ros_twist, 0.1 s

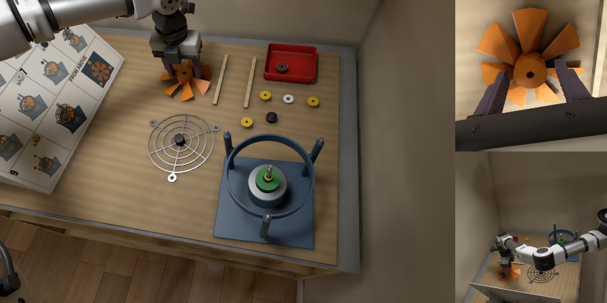R 786 -94 41, 0 0 -100, -11 -99 0, 62. Base. Camera 274 -255 605, 44 7 -90, 2 -100 -6

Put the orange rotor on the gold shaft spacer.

twist: {linear: {x: 0.000, y: 0.000, z: 0.000}, angular: {x: 0.00, y: 0.00, z: 0.00}}
gripper: {position: 0.022}
cmd_vel: {linear: {x: 0.000, y: 0.000}, angular: {z: 0.00}}
